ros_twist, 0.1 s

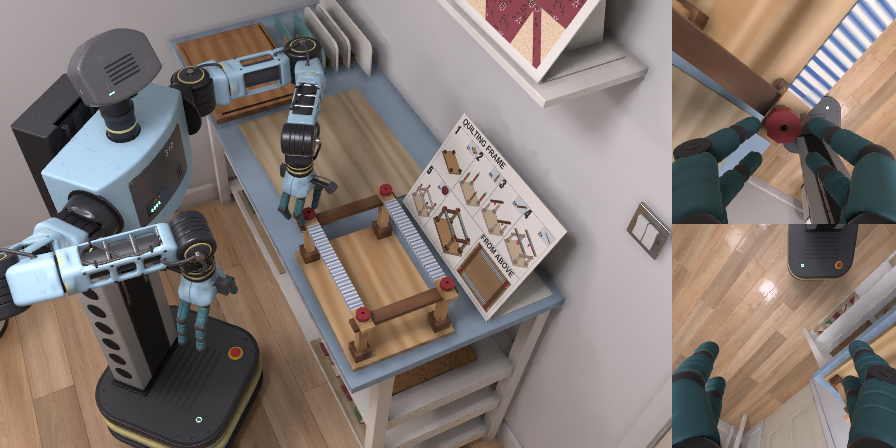R 360 -251 1137, 0 0 -100, 0 100 0, 112, tips 19 -66 131, 19 66 131, -19 66 131, -19 -66 131. L 372 152 1009, 0 0 -100, -12 -99 0, 42, tips 19 30 131, 19 -29 131, -19 -29 131, -19 29 131. Base. Camera 832 -851 2259, -23 61 -76, 93 36 1

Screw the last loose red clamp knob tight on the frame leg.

right_twist: {linear: {x: 0.000, y: 0.000, z: 0.000}, angular: {x: 0.00, y: 0.00, z: 0.00}}
right_gripper: {position: 0.112}
right_thumb: {thumb_x: 0.000, thumb_y: 0.000, thumb_z: 0.000}
right_index: {index_x: 0.000, index_y: 0.000, index_z: 0.000}
right_middle: {middle_x: 0.000, middle_y: 0.000, middle_z: 0.000}
right_ring: {ring_x: 0.000, ring_y: 0.000, ring_z: 0.000}
left_twist: {linear: {x: 0.001, y: -0.004, z: -0.002}, angular: {x: 0.00, y: 0.01, z: 0.32}}
left_gripper: {position: 0.027}
left_thumb: {thumb_x: 0.000, thumb_y: -0.055, thumb_z: 0.005}
left_index: {index_x: 0.000, index_y: 0.030, index_z: 0.000}
left_middle: {middle_x: 0.000, middle_y: 0.025, middle_z: 0.000}
left_ring: {ring_x: 0.000, ring_y: -0.025, ring_z: 0.000}
cmd_vel: {linear: {x: 0.000, y: 0.000}, angular: {z: 0.00}}
